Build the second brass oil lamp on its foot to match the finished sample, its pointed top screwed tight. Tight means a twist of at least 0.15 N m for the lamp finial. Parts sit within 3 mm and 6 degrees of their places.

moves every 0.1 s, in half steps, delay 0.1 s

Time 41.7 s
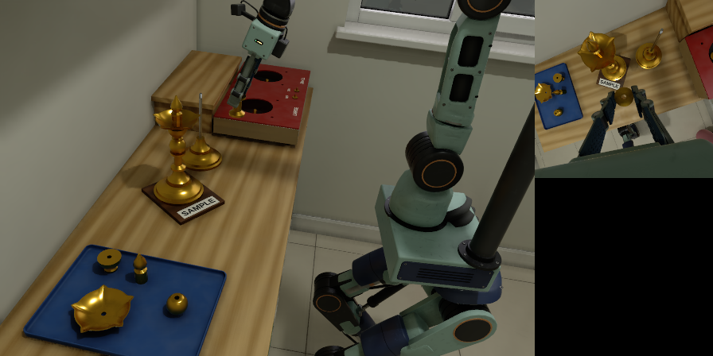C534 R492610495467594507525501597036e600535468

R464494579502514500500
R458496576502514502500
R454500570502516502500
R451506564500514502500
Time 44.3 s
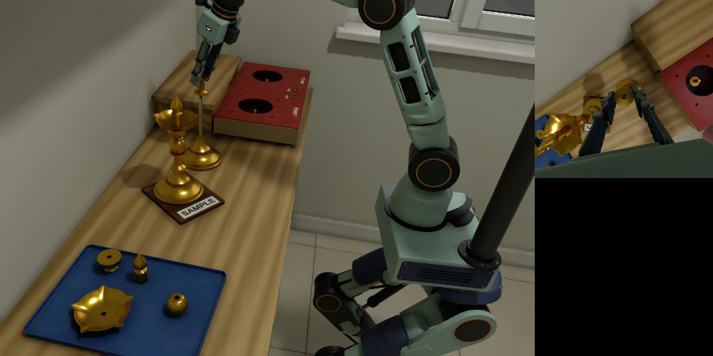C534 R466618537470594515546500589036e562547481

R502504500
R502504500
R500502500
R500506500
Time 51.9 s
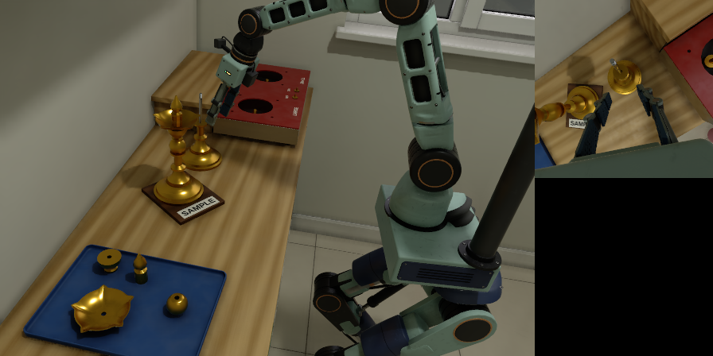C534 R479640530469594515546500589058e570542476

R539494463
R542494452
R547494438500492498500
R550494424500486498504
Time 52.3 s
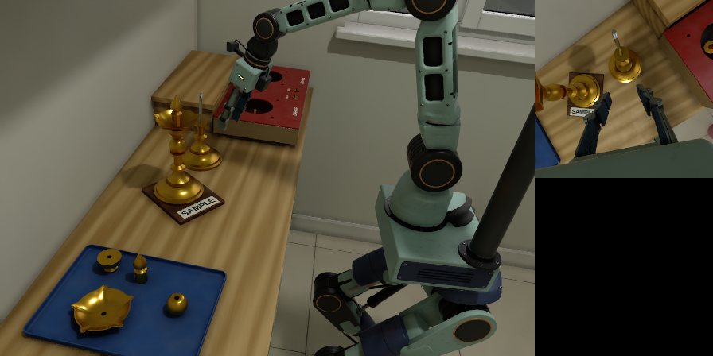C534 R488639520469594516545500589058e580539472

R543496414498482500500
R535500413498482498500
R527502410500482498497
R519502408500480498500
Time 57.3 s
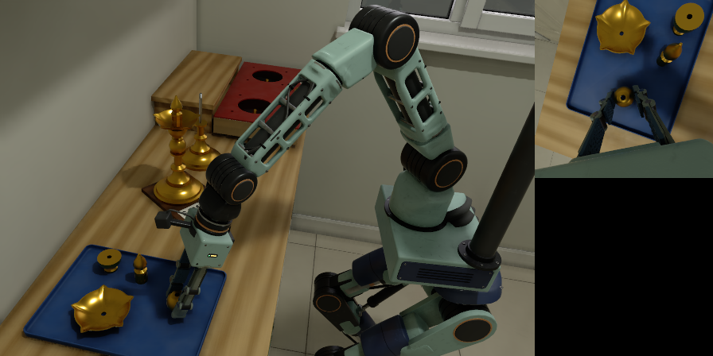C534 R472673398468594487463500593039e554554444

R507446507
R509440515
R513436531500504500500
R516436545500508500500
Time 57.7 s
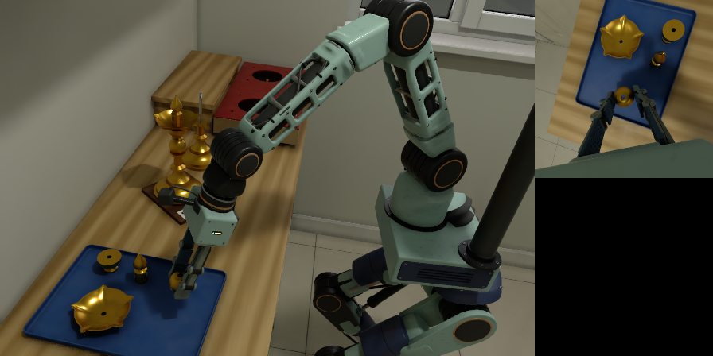C534 R474661401468594487463500593039e560549448

R519440559500512500500
R522450568500514500500
R524456572500514498500
R524456572502514498500
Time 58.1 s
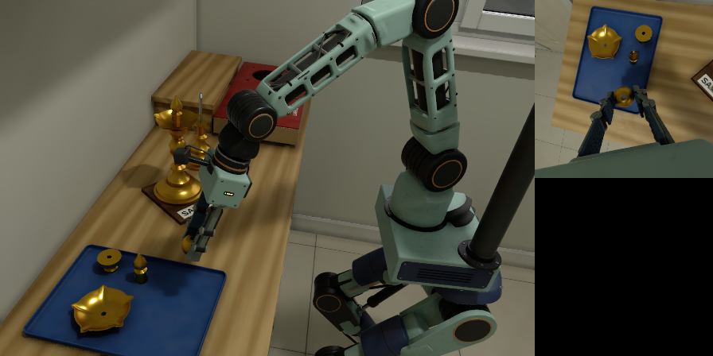C534 R478649415467594489472501596039e571542455

R522458572502516500500
R520460575500516500500
R520460573500514500500
R522458574502514500500
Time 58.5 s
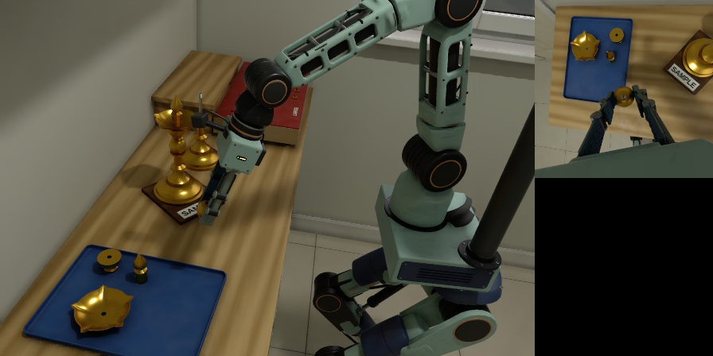C534 R483641428466594493481501598039e582538460

R524458570502514498500
R524458572500516498500
R522460572500516500500
R522462572502514500500
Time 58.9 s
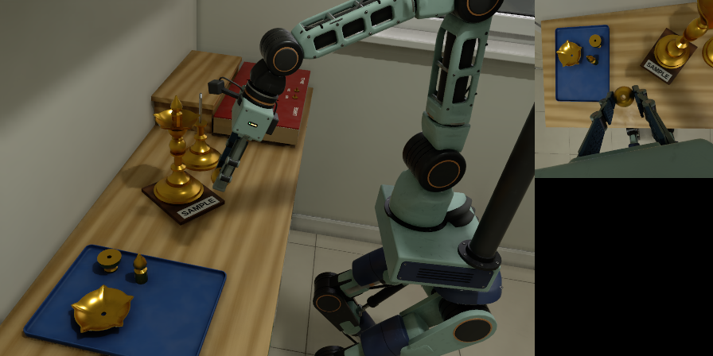C534 R489631447466594497494501600039e593536464

R518464577502514500500
R516464577500516500500
R512462577500516500500
R510462575502514500500
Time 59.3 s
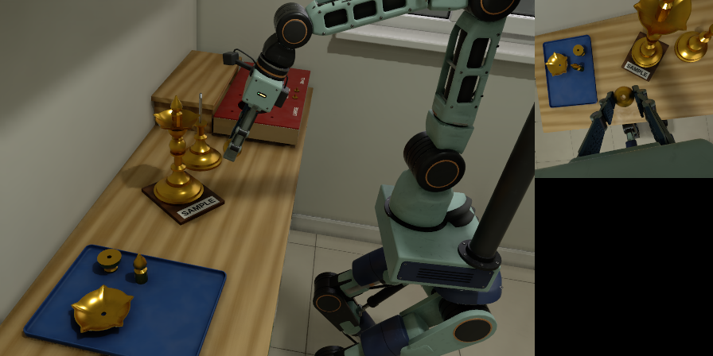C534 R493623464466594501505501600039e602535466

R508464578502514500500
R506466580500514500500
R502470580500516500500
R496470579500516500500
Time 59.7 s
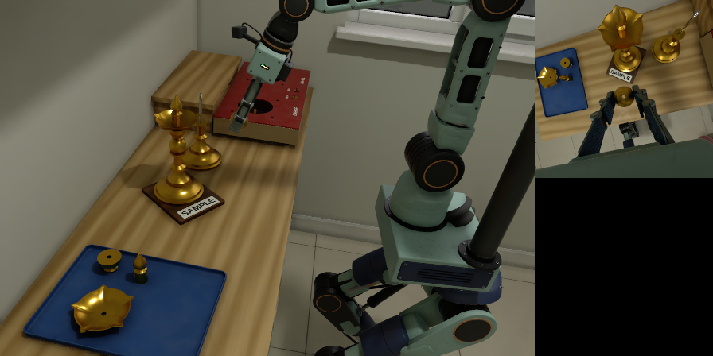C534 R495616481466594505516501599039e605535467

R490474579502514500500
R486478579502514500500
R479484582502516500500
R471490583500516500500
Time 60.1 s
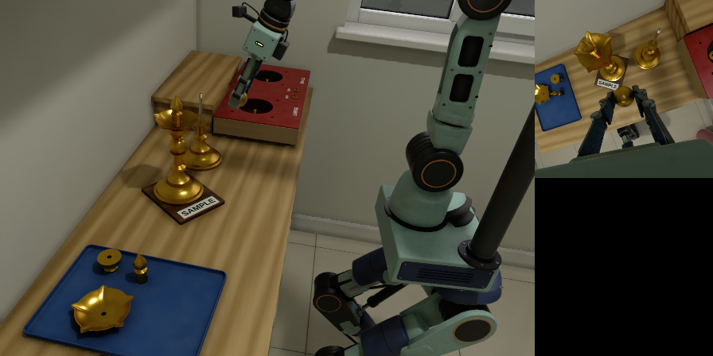C534 R492611499467594509527501596039e600535468

R460498579500514500500
R454504574502514502500
R449510568502514502500
R449514564502514502500
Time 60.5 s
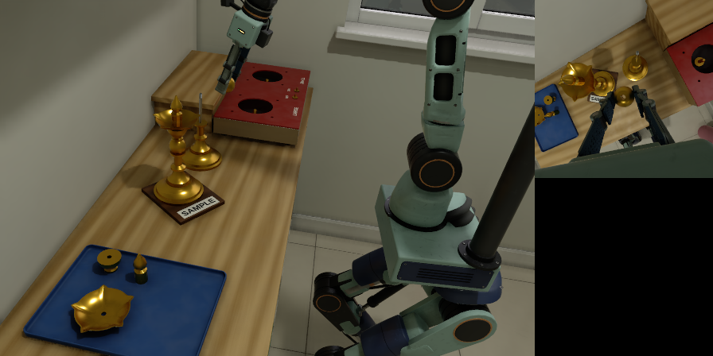C534 R483611516469594512538501593039e587537471

R447516565502512502500
R447516563500510502500
R452516556500506502500
R460516547
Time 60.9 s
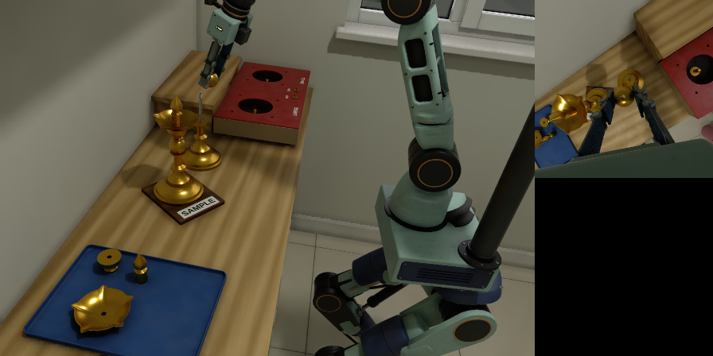C534 R472615530470594514546501589039e571542476

R471520534
R480526522
R491524511
R496518504
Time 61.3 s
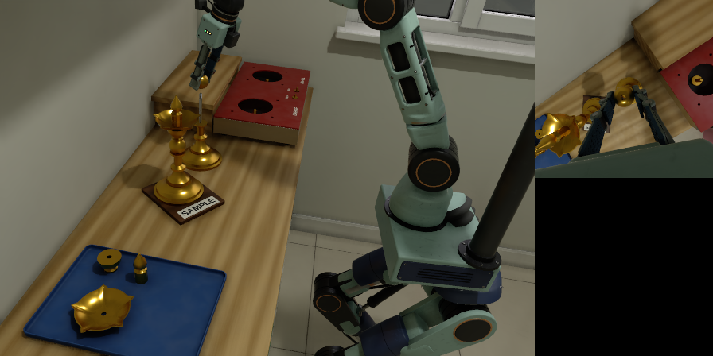C534 R466620537470594515546501589039e562547481

R500510500
hold
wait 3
R502498498
hold
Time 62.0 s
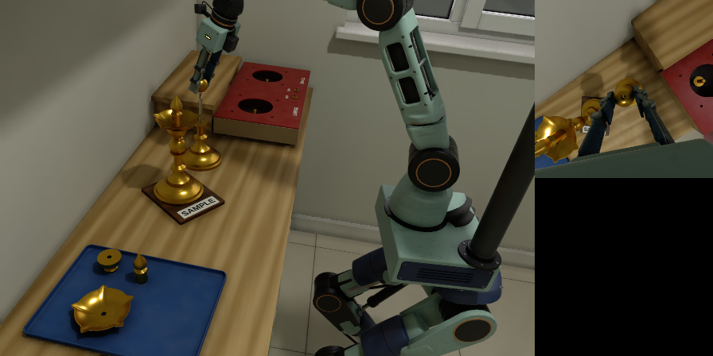C534 R466622537470594515546501589039e562547481

hold
R502500500
R502502500
R502502498
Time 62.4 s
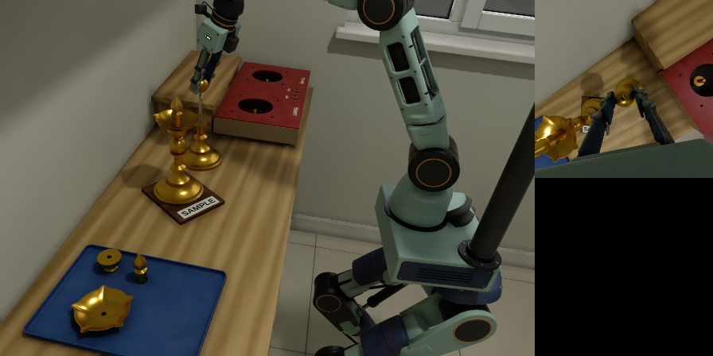C534 R466622537470594515546501589039e562547481

R502502498
R500504498
R500504500
R500504500
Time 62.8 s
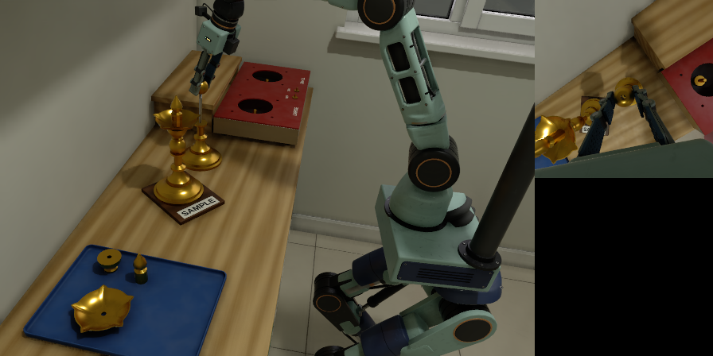C534 R466624537470594515546501589039e562547481

R500502500
R500502498
R500504498
R500506498
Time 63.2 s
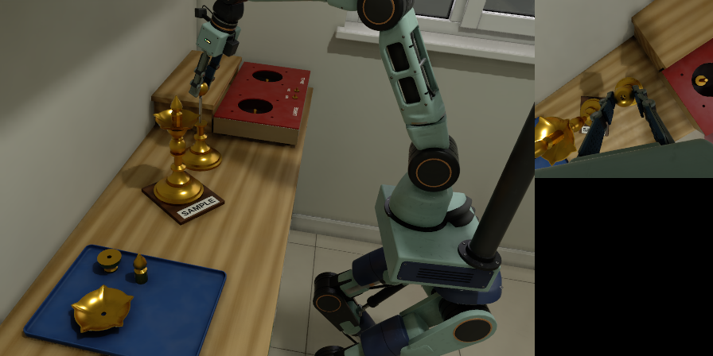C534 R466625537470594515546500589039e562547481

R502510498
R502510498
R502510500
R500508500
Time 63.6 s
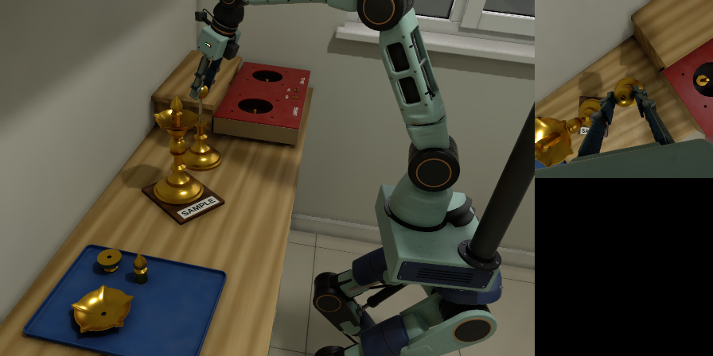C534 R466627537469594515546500589039e562547481

R500508500
R500508498
R500510498
R500512498
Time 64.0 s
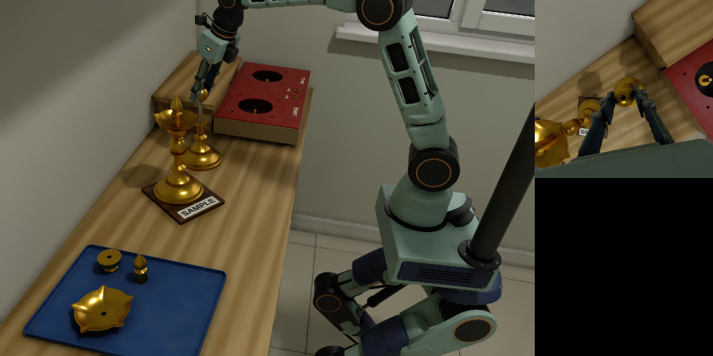C534 R466629537469594515546500589039e561547481

R500508498
R500502498
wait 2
R500504498
R502510498
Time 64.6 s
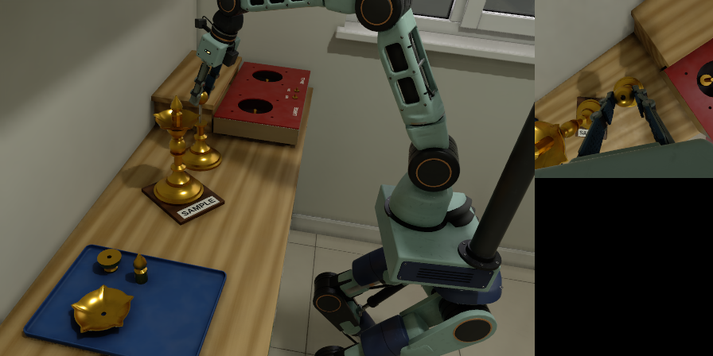C534 R466631537470594515546500589039e561548481

R502518498
R502524498
R500534498
R500538498
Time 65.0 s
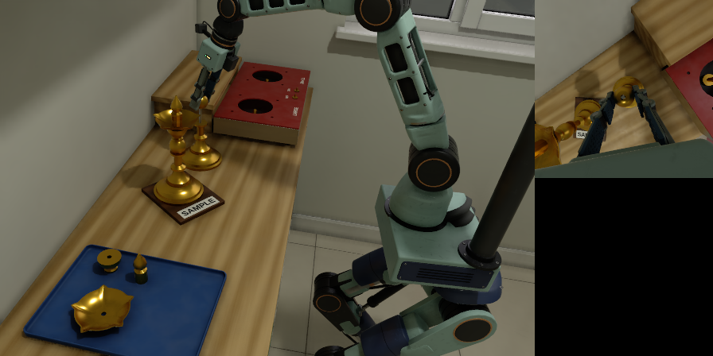C534 R466635537469594516546500589039e560548481

R502534498
R502528498
R502520498
R502516498
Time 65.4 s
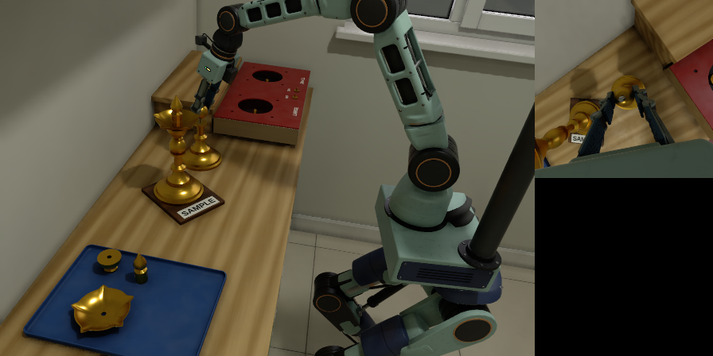C534 R466643537469594515546500589039e559549482

hold
hold
hold
hold
R502500498
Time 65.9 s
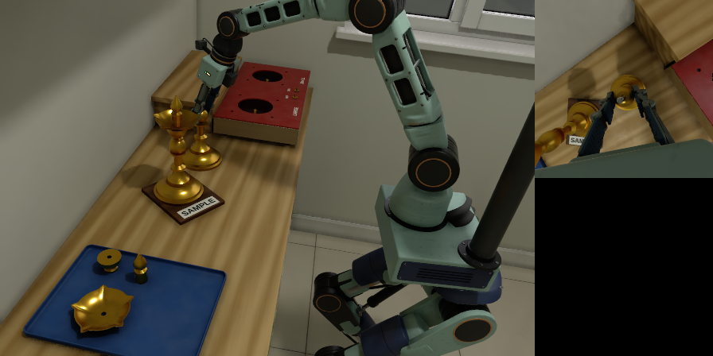C534 R466645537469594515546500589039e558549482

R500502498
R500504498
R502504498
R502504498
hold
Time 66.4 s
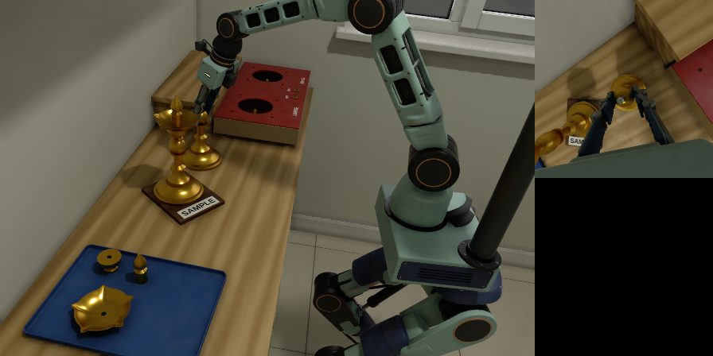C534 R466646537469594516546500589039e558550482

R500504498
R500504498
R500504498
R500506498
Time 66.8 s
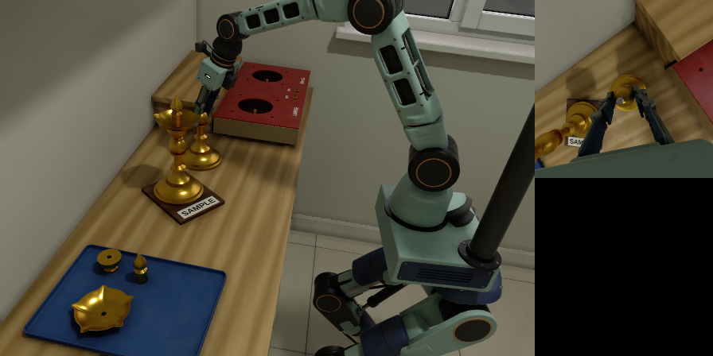C534 R466647537469594515546500589039e557550482

R500498498
hold
hold
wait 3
R500500498500500500521
